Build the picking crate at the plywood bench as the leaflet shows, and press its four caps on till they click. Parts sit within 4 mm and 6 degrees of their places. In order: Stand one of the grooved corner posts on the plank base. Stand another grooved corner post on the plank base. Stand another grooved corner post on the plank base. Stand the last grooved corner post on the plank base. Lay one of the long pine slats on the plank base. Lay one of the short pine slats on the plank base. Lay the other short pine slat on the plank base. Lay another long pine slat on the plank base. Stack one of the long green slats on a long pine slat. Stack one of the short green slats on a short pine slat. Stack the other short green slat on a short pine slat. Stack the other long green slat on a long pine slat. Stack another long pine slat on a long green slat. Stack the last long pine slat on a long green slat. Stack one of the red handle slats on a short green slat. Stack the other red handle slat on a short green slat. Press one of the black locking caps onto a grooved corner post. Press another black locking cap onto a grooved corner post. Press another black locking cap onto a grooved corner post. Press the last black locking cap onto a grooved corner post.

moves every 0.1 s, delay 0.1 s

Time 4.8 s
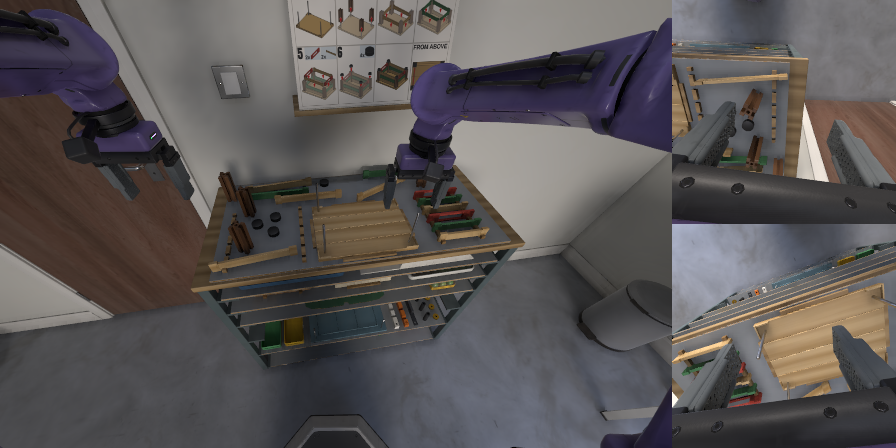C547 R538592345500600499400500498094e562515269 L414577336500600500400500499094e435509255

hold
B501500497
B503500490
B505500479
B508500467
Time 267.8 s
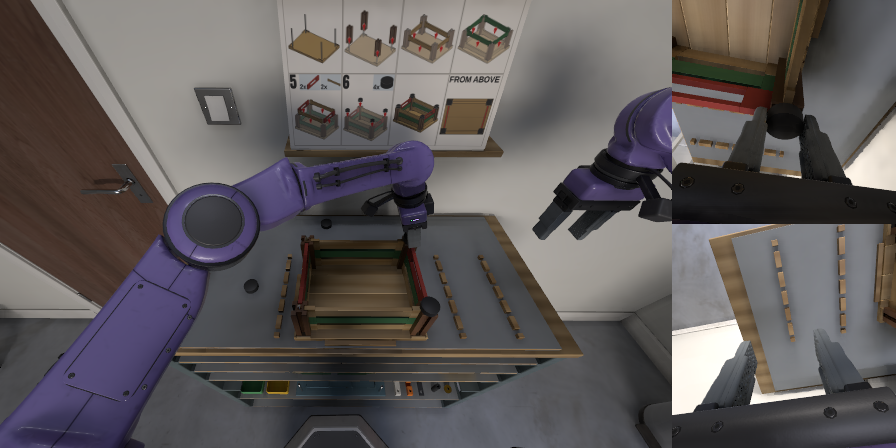C547 R603590322500600499400500501059e628563248 L544617343526596500501500600035e462556295

hold
L501512500
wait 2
L501509500
L501506500
L500504500
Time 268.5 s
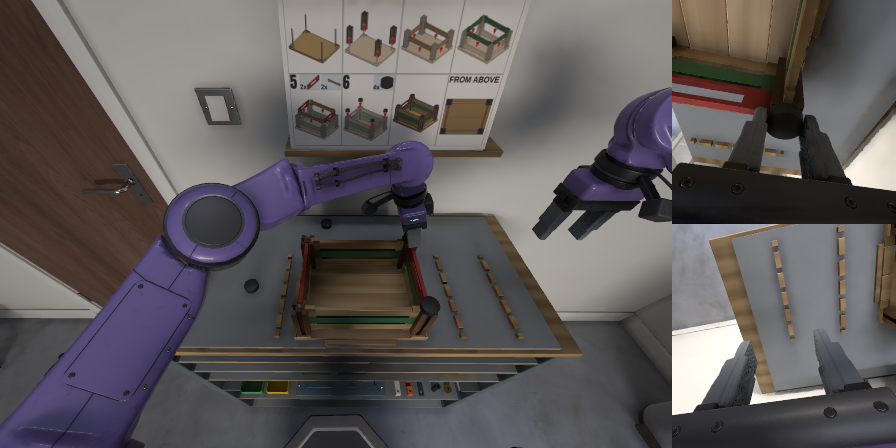C547 R603590322500600499400500501059e628563248 L544617343527596500501500600035e461556295

L500501500
L500500500
L500498500
L500497500
hold
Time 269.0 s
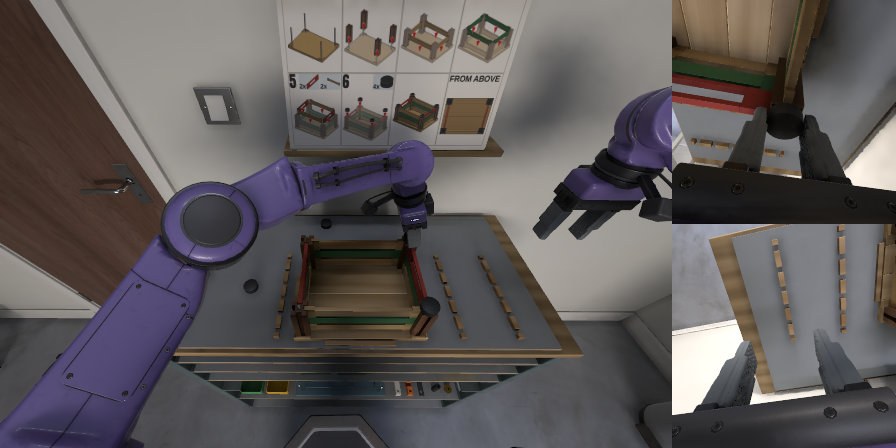C547 R603590322500600499400500501059e628563248 L544617342526597500501500600035e461555294

hold
L500496500
L500495500
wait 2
L500497500
hold
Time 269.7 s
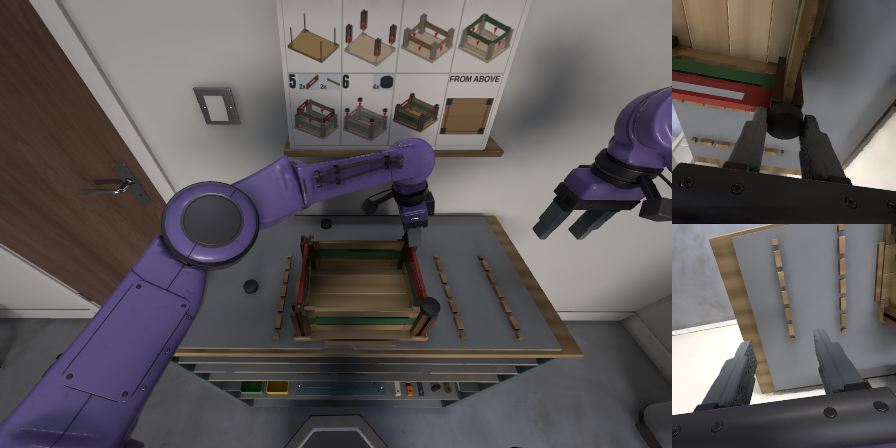C547 R603590322500600499400500501059e628563248 L544616343526597500501500600035e461555294

hold
L499500500
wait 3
L500498500
L500496500
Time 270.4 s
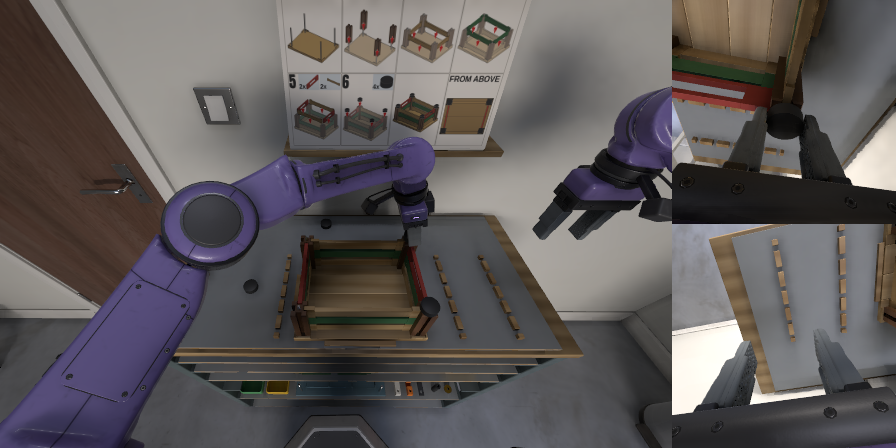C547 R603590322500600499400500501059e628563248 L544615343526597500501500600035e461555294

L500492500
L500490499
L500490500
L500492500
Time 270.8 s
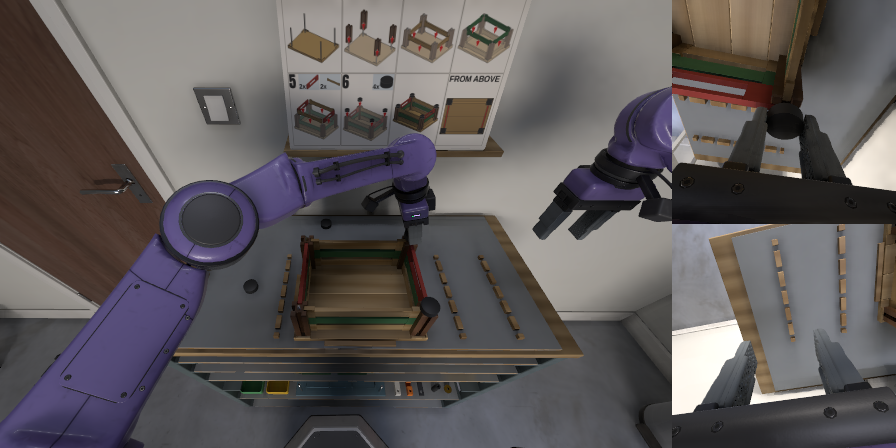C547 R603590322500600499400500501059e628563248 L544613342526597500501500600035e461554294

hold
hold
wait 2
L499502499
L499504499
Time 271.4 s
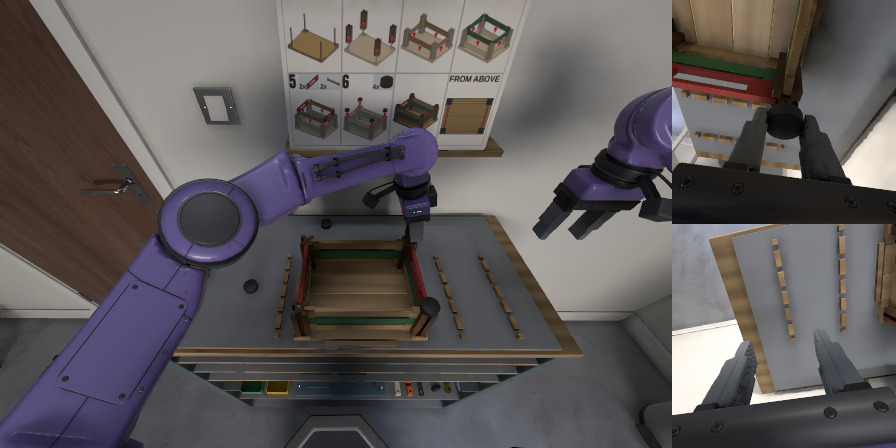C547 R603590322500600499400500501059e628563248 L544611343526597500501500600035e462553293

L499506500
L500507500
L500508501
L500508500
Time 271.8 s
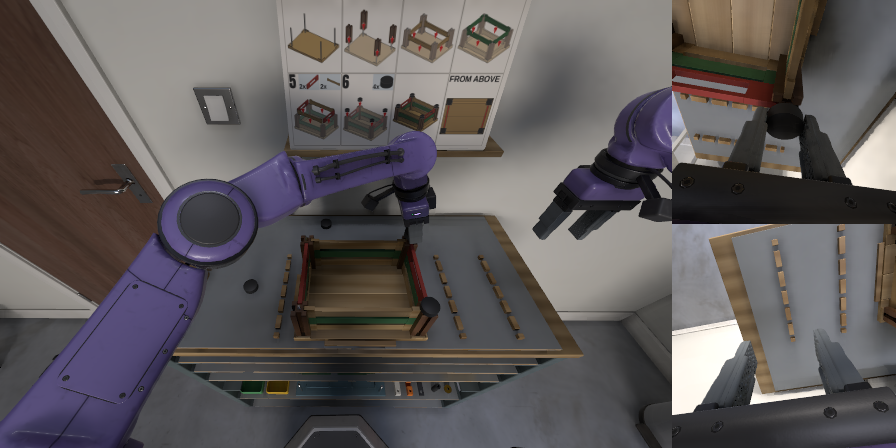C547 R603590322500600499400500501059e628563248 L544613343526597500501500600035e461554294

L500507500
L499507500
L499506500
hold
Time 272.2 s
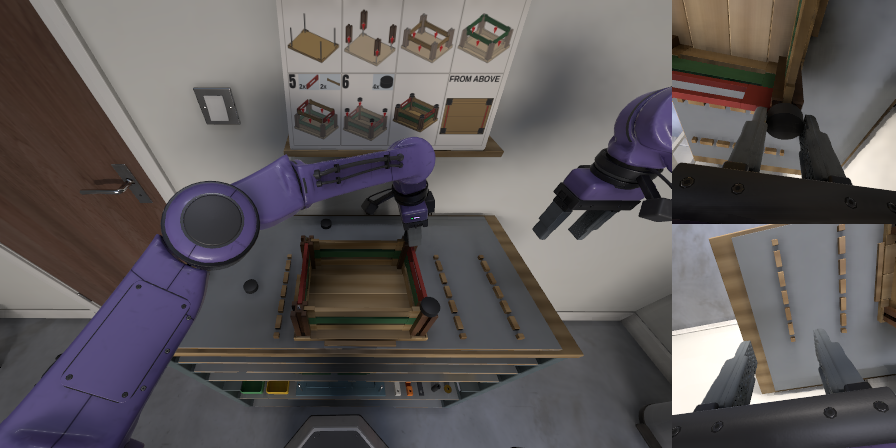C547 R603590322500600499400500501059e628563248 L544616343526597500501500600035e461555294

L500502500
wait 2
L500502500
L500503500
L501505500
L501506499
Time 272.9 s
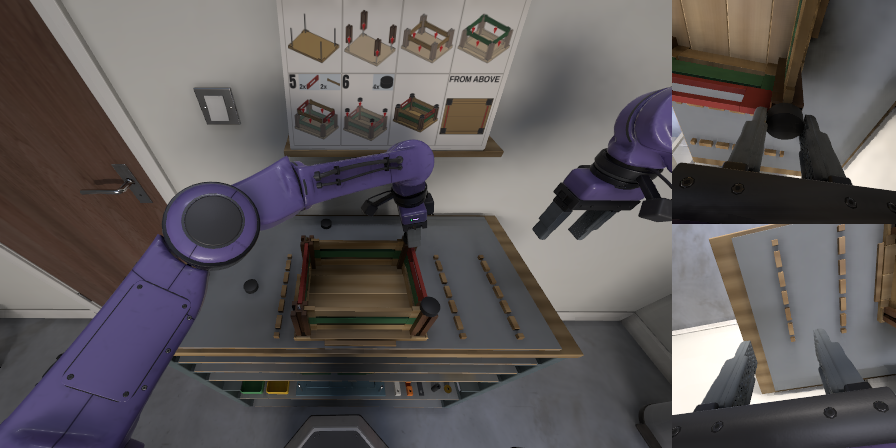C547 R603590322500600499400500501059e628563248 L544617343526596500501500600035e461555294

L501508499
L501509499
L501509500
L501510500
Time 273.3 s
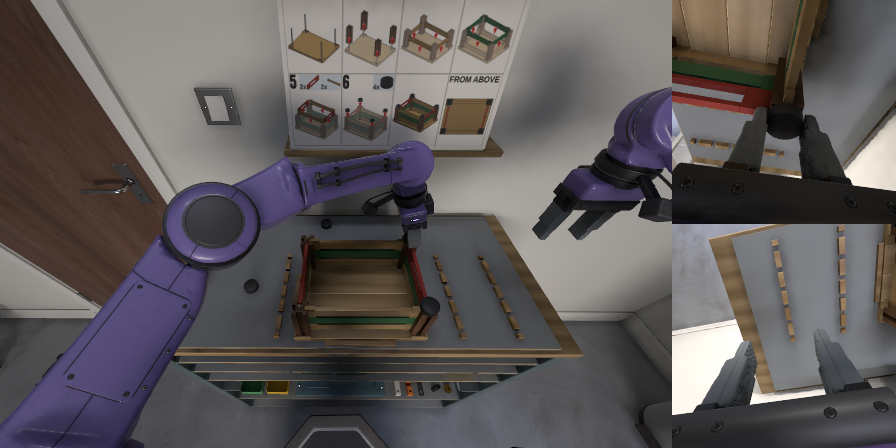C547 R603590322500600499400500501059e628563248 L544617343526596500501500600035e462555295

hold
L501511500
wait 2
L501509500
L501506500
L500504500
L500501500
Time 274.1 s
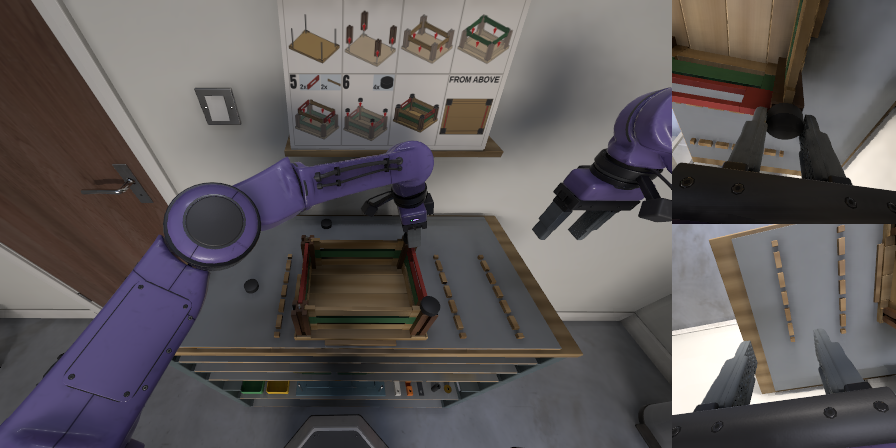C547 R603590322500600499400500501059e628563248 L544617343527596500501499600035e462555295

L500500500
L500499500
L500498500
hold
L500497500
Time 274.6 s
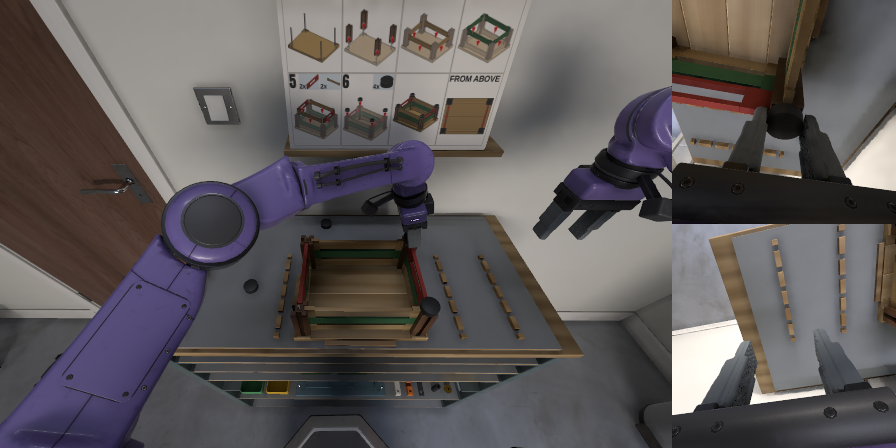C547 R603590322500600499400500501059e628563248 L544617342526597500501500600035e461555294

hold
hold
L500497500500500500514
L500497500500500500513
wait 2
